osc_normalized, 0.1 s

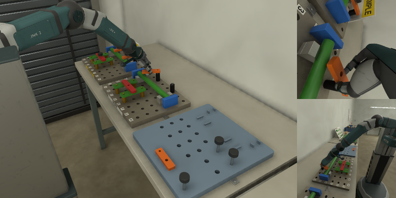R 370 -709 946, -28 -46 -84, 88 -48 -3, 12, tips 16 28 124, 15 65 125, 7 45 63. Base. Camera -675 -128 1529, 74 -39 -54, -50 -86 -6

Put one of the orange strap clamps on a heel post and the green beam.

[0.004, 0.004, -0.023, 0.000, 0.004, -0.004, 1.00, 0.000, 0.000, 0.000, 0.000, 0.000, 0.000, 0.000, 0.000, 0.000, 0.000, 0.000, 0.000]
